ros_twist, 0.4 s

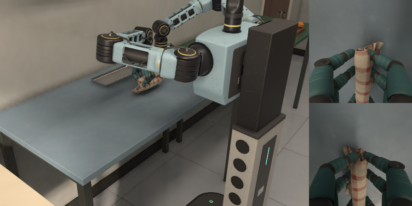R 450 -50 74, 0 0 -100, -100 -6 0, 8, tips 18 -12 130, 19 13 130, -19 13 130, -19 -17 131. L 441 75 73, 0 0 -100, 100 6 0, 15, tips 19 15 131, 19 -17 131, -19 -13 130, -19 19 130. Base. Camera -588 1058 715, 62 -63 -47, -72 -70 0

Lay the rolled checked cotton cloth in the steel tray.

right_twist: {linear: {x: 0.001, y: -0.001, z: 0.000}, angular: {x: 0.00, y: 0.00, z: 0.00}}
right_gripper: {position: 0.004}
right_thumb: {thumb_x: 0.000, thumb_y: 0.004, thumb_z: 0.002}
right_index: {index_x: 0.000, index_y: -0.003, index_z: 0.000}
right_middle: {middle_x: 0.000, middle_y: -0.003, middle_z: 0.000}
right_ring: {ring_x: 0.000, ring_y: 0.003, ring_z: -0.002}
left_twist: {linear: {x: 0.001, y: 0.000, z: 0.000}, angular: {x: 0.00, y: 0.00, z: 0.00}}
left_gripper: {position: 0.000}
left_thumb: {thumb_x: 0.000, thumb_y: 0.000, thumb_z: 0.000}
left_index: {index_x: 0.000, index_y: 0.000, index_z: 0.000}
left_middle: {middle_x: 0.000, middle_y: 0.000, middle_z: 0.000}
left_ring: {ring_x: 0.000, ring_y: 0.000, ring_z: 0.000}
cmd_vel: {linear: {x: 0.000, y: 0.000}, angular: {z: 0.000}}
